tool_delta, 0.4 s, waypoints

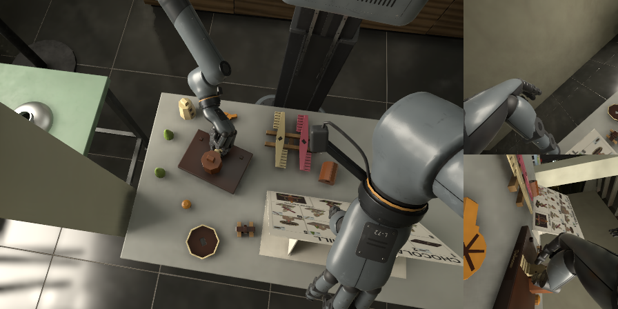R -61 909 309, -26 68 -69, 79 -26 -56, 8, tips 16 28 123, 25 60 125, 6 45 63, -14 43 56. L 126 459 2, 0 100 0, 27 0 96, 96, tips 17 13 122, 29 -106 123, 6 -107 125, -18 -107 121. Base. Camera 957, -2 95 31, 100 2 0

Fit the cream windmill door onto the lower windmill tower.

R495501506500500500492t504516496i499484494m500500500r500500500 L500500500 B500500500
